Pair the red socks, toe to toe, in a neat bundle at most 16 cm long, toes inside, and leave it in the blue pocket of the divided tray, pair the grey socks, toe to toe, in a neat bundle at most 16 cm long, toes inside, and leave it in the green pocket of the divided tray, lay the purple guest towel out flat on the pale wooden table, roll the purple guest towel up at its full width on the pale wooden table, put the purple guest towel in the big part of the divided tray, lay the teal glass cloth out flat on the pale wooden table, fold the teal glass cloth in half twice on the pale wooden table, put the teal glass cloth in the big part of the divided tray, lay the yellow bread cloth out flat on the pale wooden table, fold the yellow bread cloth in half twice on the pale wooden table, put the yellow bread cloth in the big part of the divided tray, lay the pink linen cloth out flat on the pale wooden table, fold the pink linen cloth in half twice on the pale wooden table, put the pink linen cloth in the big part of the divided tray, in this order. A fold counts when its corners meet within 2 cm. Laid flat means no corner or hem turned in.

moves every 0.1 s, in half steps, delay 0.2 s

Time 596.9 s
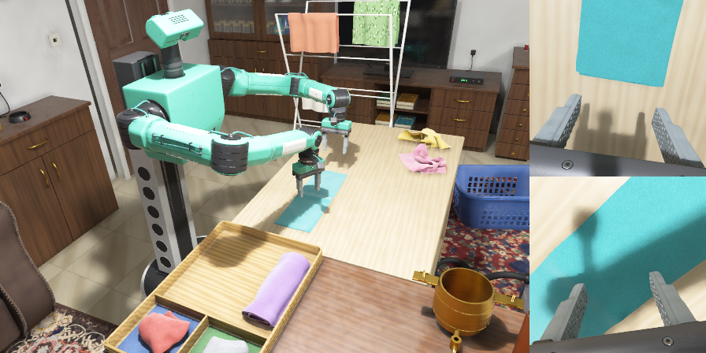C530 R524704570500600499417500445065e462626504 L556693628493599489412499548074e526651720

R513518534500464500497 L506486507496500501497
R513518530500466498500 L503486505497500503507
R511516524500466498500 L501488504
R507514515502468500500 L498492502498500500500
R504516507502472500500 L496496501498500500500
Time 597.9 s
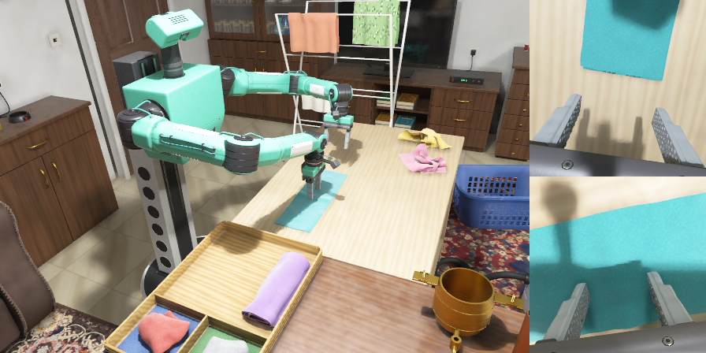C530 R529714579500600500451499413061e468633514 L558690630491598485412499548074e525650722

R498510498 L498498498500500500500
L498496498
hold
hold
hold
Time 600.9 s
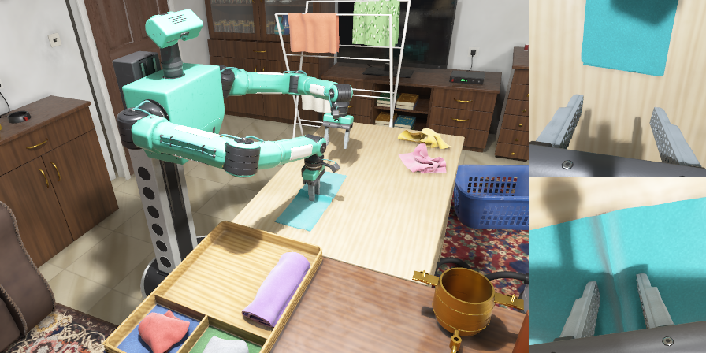C530 R529716579501600500452500413042e468634515 L558690630491598485413499549070e525650722

R498502498498500500490
R498502498500500500490
hold
R496504499500500500503
hold
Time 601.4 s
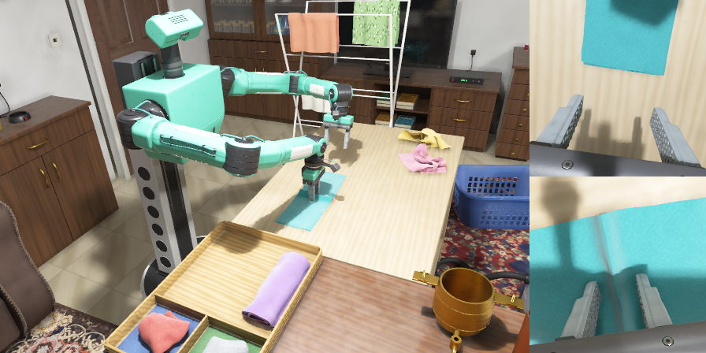C530 R529716579501600500452500413032e468634515 L558690630491598485413499549070e525650722

R496504501500500500490
R496502501500500500490
R496504501500498500490
hold
hold
R496502499
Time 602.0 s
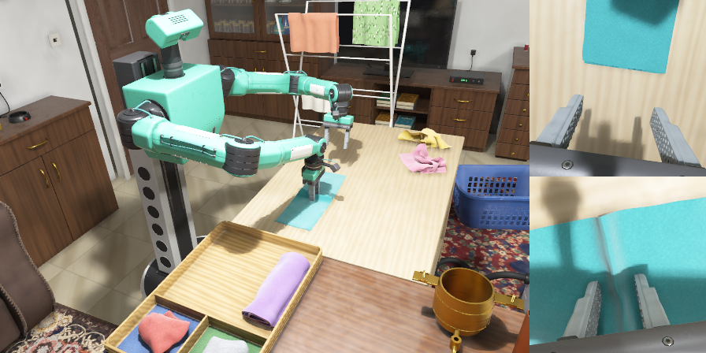C530 R529716579501600500452500412035e468634515 L558690630491598485413499549070e525650722

hold
R498504498500500500503
R498504498500500500493
R498504498500500500490
R498502498
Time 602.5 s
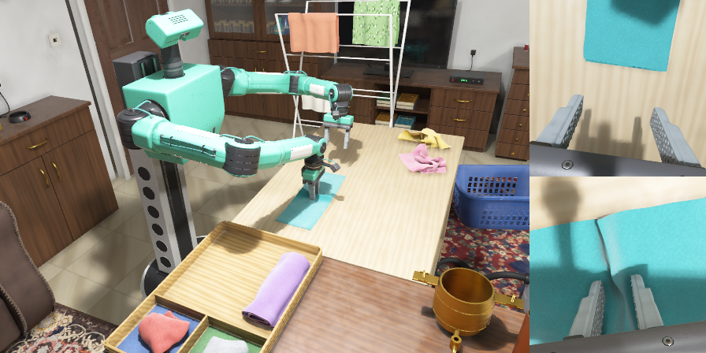C530 R529716579501600500452500412024e468634515 L558690630491598485413499549070e525650722

R498502498500500500503
R498504498500500500493
R496504499500500500490
R496504499500500500490
hold
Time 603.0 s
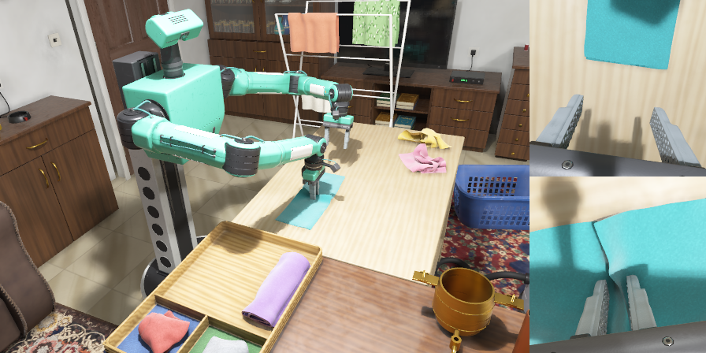C530 R529716579501600500452500412011e468634515 L558690630491598485413499549070e525650722

R498502500500500500497
hold
R498504500500500500503
R498498498
hold
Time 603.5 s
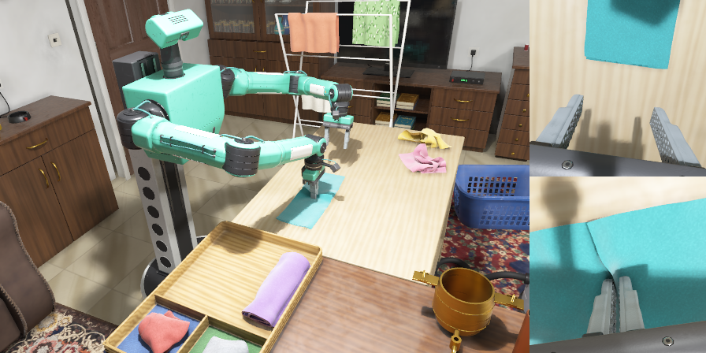C530 R529716579501600500452500412006e468634515 L558690630491598485413499549070e525650722

hold
hold
hold
R498500500500500500494
hold
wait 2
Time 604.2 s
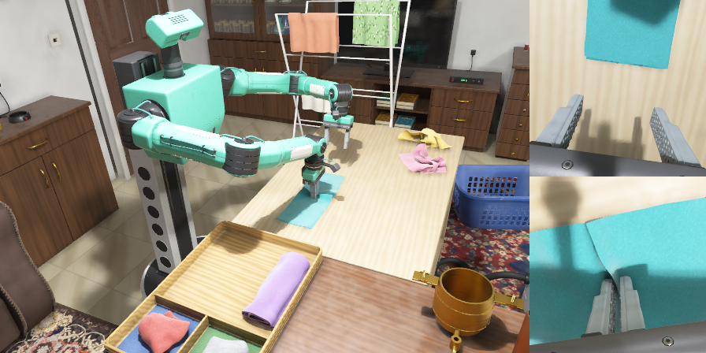C530 R529716579501600500452500412003e468634515 L558690630491598485413499549070e525650722

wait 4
R498492498
R498482498
R496470499
R496460499
R498454498
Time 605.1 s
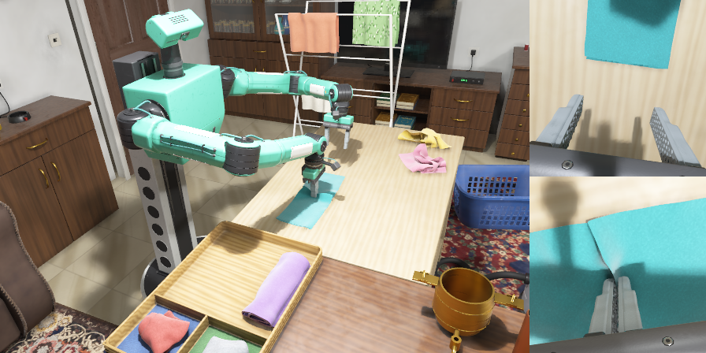C530 R529713579500600500452500412003e468632514 L558690630491598485413499549070e525650722

R498452498
R496454499
R496452499502500500500
R494452501
R493450504
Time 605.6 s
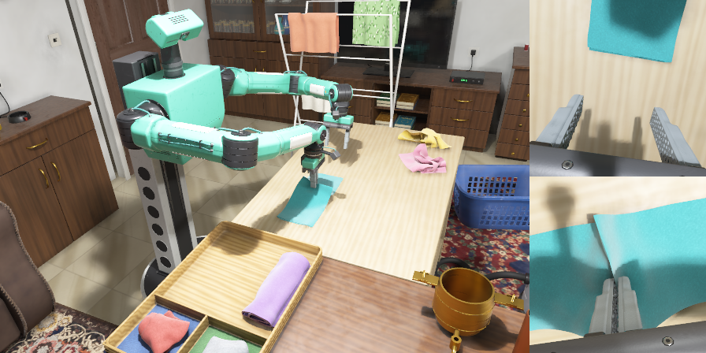C530 R529702579501600500452500412003e467626512 L558690630491598485413499549070e525650722

R495444507
R495440507
R491442508
R489444506
R487446507
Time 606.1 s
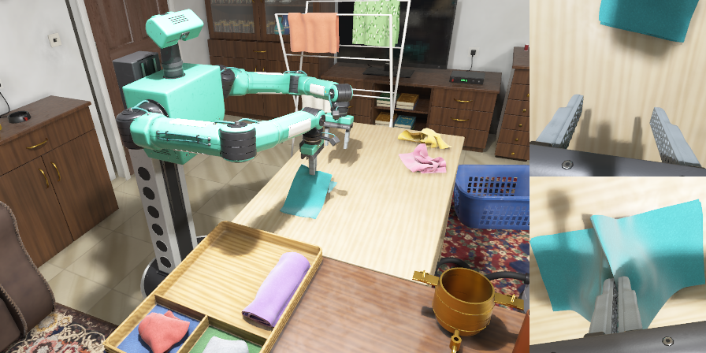C530 R528688581501600500452501412003e467619512 L558690630491598485413499549070e525650722

R486448509
R483454514
R481458518502500500500
R477462525
R473462526502500500500
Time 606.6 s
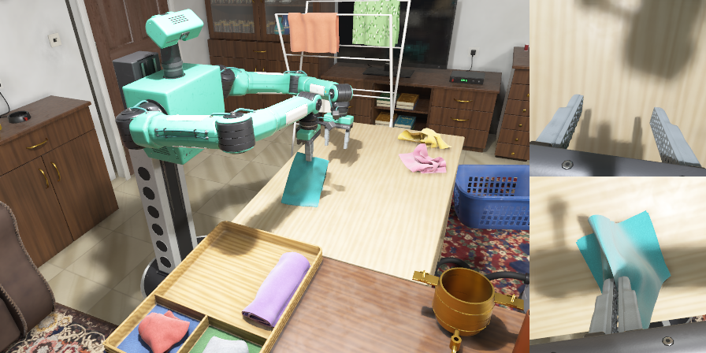C530 R524675584501600501452501412003e466612512 L558690630491598485413499549070e525650722

R469466527502500500500
R467468526504500499500
R469474525e498482502
R472480524503500497500
R473486526
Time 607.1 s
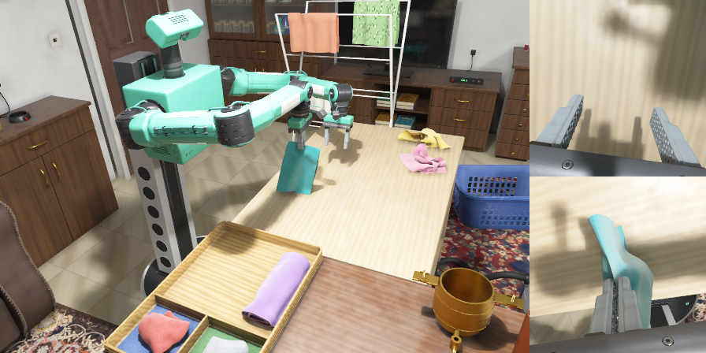C530 R517667591502600503452503412003e465607512 L558690630491598485413499549070e525650722

R471490525
R472490524504500499500
R474492524
R474494522504500499500
R472496522503500497500
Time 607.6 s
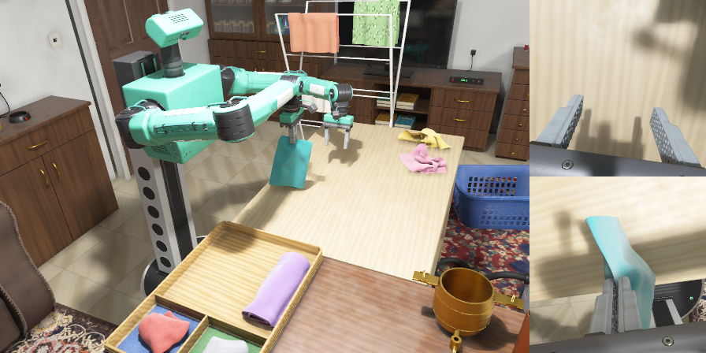C530 R511665598503600505452506413003e465605513 L558690630491598485413499549070e525650722

R472494522503500497500
R474494522
R479494517502498500500
R484496510
R489498504502500500500
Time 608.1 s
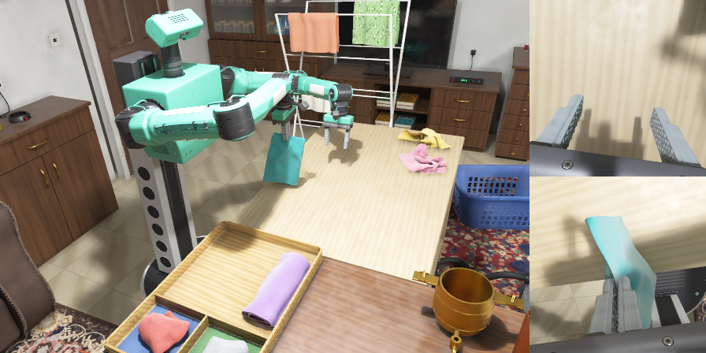C530 R505664603504600507452508413003e466605515 L558690630491598485413499549070e525650722

hold
hold
hold
hold
hold
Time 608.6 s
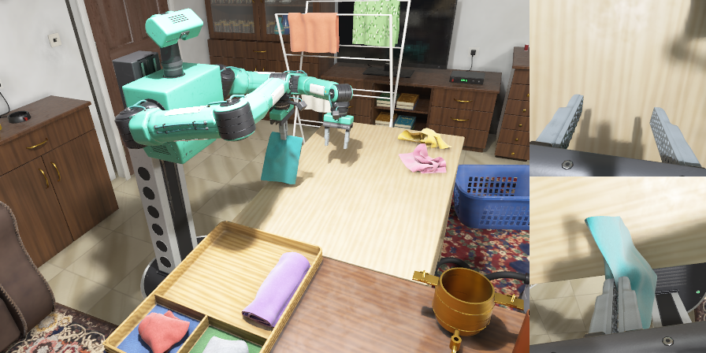C530 R504664604504600508452509413003e466605514 L558690630491598485413499549070e525650722

hold
hold
hold
hold
hold
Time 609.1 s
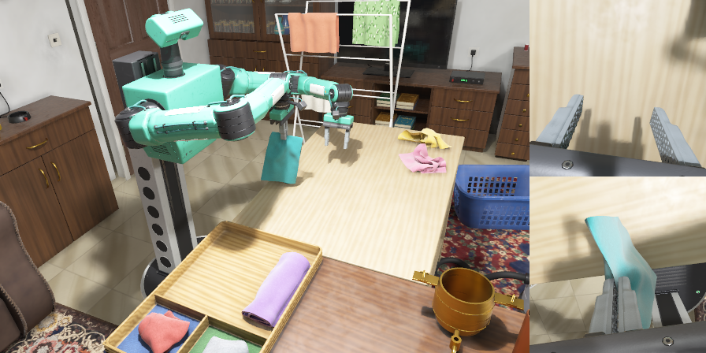C530 R504664604504600508452509413003e466605514 L558690630491598485413499549070e525650722

hold
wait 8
R498498498499500496500
R498496498499500494500
R498496500498500490500
R498496500496502489500
